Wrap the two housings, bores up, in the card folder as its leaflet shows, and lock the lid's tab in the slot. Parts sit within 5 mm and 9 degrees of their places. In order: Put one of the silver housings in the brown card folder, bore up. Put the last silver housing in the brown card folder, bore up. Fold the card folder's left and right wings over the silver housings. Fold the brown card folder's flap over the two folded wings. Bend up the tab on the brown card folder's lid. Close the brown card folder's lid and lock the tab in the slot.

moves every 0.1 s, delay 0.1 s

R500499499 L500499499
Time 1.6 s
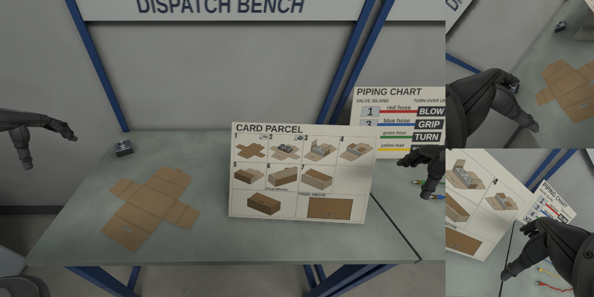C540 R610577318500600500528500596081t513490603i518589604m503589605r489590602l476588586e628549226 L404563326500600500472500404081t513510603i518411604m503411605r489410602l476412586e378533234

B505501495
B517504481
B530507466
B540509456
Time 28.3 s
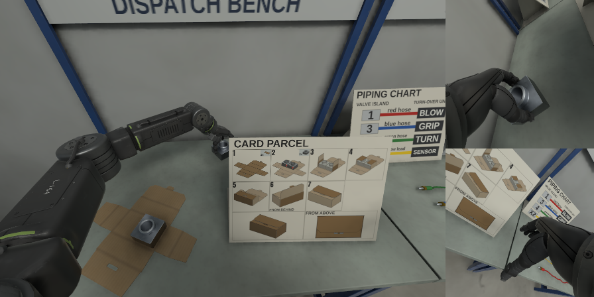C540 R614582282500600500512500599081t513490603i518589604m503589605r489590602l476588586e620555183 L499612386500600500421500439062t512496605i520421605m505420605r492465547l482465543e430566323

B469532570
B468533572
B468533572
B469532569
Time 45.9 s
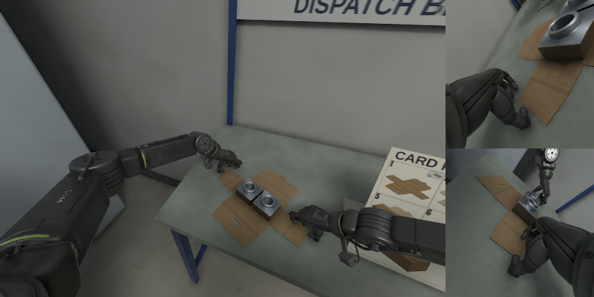C540 R559632315493599509433489573025t513513591i514563591m505537562r492534555l482533550e622552249 L507633375507600502405507470026t511487590i513434591m505463562r492466555l483467550e428576320

R498499502 L502497497t504499500
R498496501 L503494497t505499500
R497492502t501503499 L503490496t506499500
R496488502 L504487495500500500500
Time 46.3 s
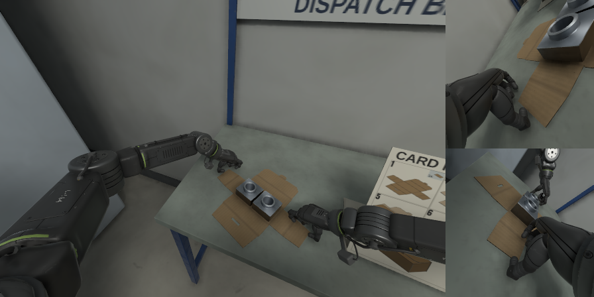C540 R559632315493599508433489573029t513510591i513565591m505537562r492534555l482533550e622552249 L507632374507600502405507470026t510488591i513434591m505463562r492466555l483467550e427576319

R495485503t500505498 L504485494t507498499
R494485504t501506497 L505486493t508497499
R493486505t501507497 L506487492t509497499
R493489506t501508497 L506490492t510497499
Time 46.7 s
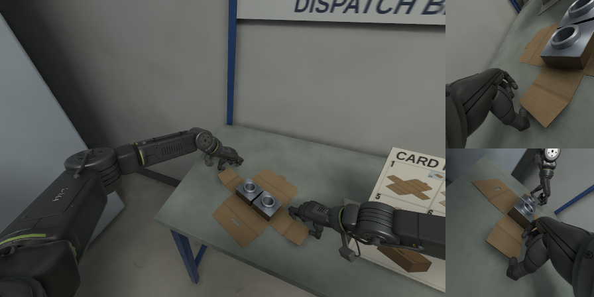C540 R558628316493599509433489574030t514509592i513565591m505537562r492534555l482533550e622549249 L507628374507600503405507470027t509488591i513434591m505463562r492466555l483467550e426574320

R493491506t501508496 L506493493t510497499
R494495504 L504496495t511497499
R500498498t502507497e500496499 L498501502
R507503492 L492505509
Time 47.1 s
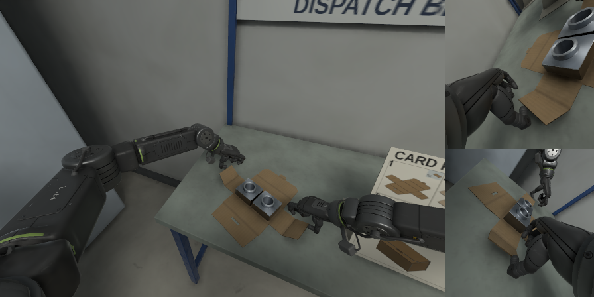C540 R557624317493599509433489573027t513512590i513565591m505537562r492534555l482533550e621547251 L509624373507600503405507470025t512487590i513434591m505463562r492466555l483467550e426572321

R510510488 L488512513
R510515487 L489516511
R506518490t500497501 L493518505t500500501
R502519495t499496502 L497518500t494502501
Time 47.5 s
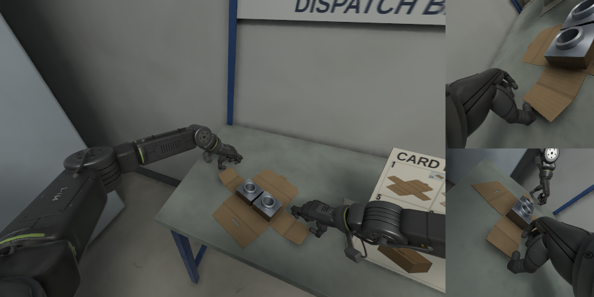C540 R560627314492599509433488573020t515518588i513565591m505537562r492534555l482533550e622547246 L506627375507600502405507470024t521485589i513434591m505463562r492466555l483467550e427574319

R499514499t499496502 L499513499t493502501
L500507499t494502500
Rt499499501 Lt497501500
hold
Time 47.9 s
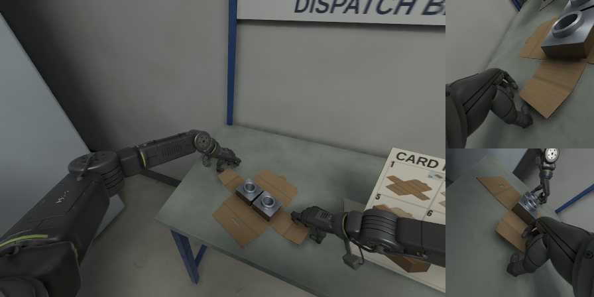C540 R560632313492599509433488573024t514514590i513565591m505537562r492534555l482533550e623551247 L505632376507600502405507470025t514487590i513434591m505463562r492466555l483467550e427576319

hold
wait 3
R500500500
hold
hold
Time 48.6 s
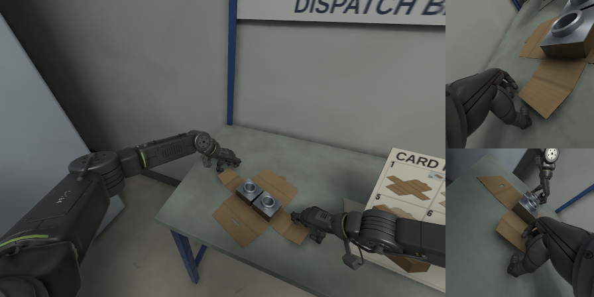C540 R560632313492599509433488573025t513514591i513565591m505537562r492534555l482533550e623551247 L506632376507600502405507470026t513487590i513434591m505463562r492466555l483467550e427577319

hold
R497500502 L502500496493501497500
R494500504500499501500 L504501493486501494500
R491499507 L506501492481502491500
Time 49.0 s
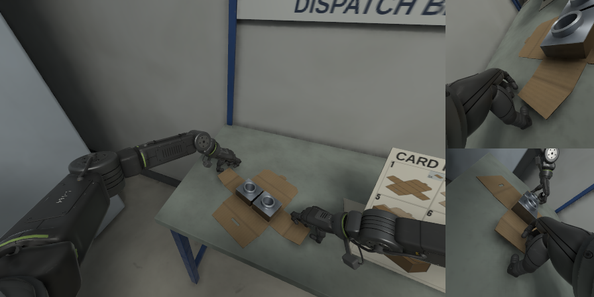C540 R560632313492599509433488573025t513514591i513565591m505537562r492534555l482533550e622551247 L506632376507600502405507470026t513487590i513434591m505463562r492466555l483467550e428577319

R489497509 L506497492481502490500
R490490509 L505489492485499491500
R491482508 L504479492489496492500
R492476507 L504473491492492492500e488493499
